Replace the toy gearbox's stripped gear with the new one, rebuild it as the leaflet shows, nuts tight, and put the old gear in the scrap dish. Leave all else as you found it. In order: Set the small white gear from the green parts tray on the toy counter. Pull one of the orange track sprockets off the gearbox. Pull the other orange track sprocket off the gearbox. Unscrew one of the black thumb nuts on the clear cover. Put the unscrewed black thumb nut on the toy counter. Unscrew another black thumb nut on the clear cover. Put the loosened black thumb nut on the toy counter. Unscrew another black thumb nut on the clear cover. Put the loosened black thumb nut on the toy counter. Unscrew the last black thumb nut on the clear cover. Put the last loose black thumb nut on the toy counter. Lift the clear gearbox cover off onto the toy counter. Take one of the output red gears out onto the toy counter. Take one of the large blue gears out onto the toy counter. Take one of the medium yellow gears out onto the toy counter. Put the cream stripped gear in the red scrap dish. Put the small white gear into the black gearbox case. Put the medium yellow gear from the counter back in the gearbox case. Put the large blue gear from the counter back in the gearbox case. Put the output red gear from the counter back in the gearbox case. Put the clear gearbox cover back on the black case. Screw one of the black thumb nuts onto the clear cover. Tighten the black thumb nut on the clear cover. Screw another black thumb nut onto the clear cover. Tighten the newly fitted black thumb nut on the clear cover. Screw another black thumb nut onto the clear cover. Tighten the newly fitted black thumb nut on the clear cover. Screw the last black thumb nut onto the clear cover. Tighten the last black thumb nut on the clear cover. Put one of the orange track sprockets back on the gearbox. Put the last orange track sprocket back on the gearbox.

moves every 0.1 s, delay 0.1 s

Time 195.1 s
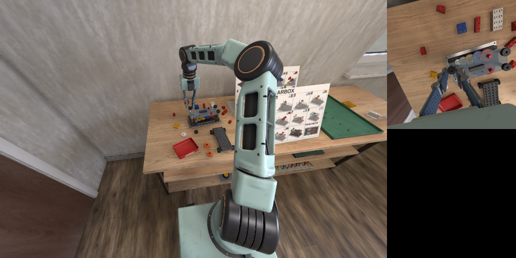C548 R492618408501600502598498519023e537534333 E492548

R502500494500517500500
R503500492500518500500e503493494
R505499489499518500500
R506499487499517500500
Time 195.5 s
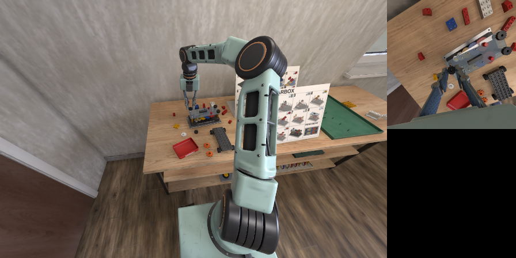C548 R493617406502600502600498493023e537531331 E492548

R506500485500517500500
R506501484500517500500
R505500483500518500500
R507500482499518500500
